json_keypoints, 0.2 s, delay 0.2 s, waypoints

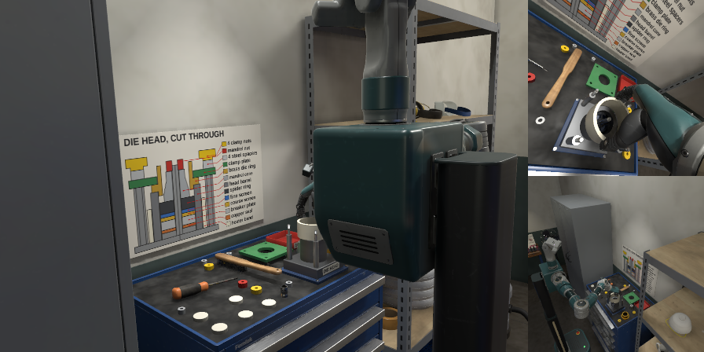R 462 -332 157, 0 0 -100, 98 -21 0, 86, tips 15 -4 125, 24 96 125, 6 97 125, -10 42 56, -22 42 51. Base. Camera -296 634 496, 69 -70 -16, -72 -70 -4
{"arm": {"points": [461.2, -332.1, 277.1, 410.1, -321.4, 156.9, 513.3, -343.6, 157.4], "thumb": [14.5, -3.8, 124.5], "index": [23.8, 96.1, 125.2], "middle": [6.5, 97.4, 125.5], "ring": [-10.0, 42.1, 56.2], "little": [-21.9, 42.1, 51.0]}, "base": [0.0, 0.0, 0.000]}

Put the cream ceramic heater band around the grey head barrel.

{"arm": {"points": [461.8, -333.2, 267.9, 417.4, -323.7, 147.9, 506.5, -342.8, 148.0], "thumb": [15.8, 19.9, 126.5], "index": [22.9, 83.4, 126.2], "middle": [6.3, 85.8, 125.3], "ring": [-9.6, 40.8, 57.3], "little": [-21.3, 41.2, 51.6]}, "base": [-0.3, -0.3, 0.000]}
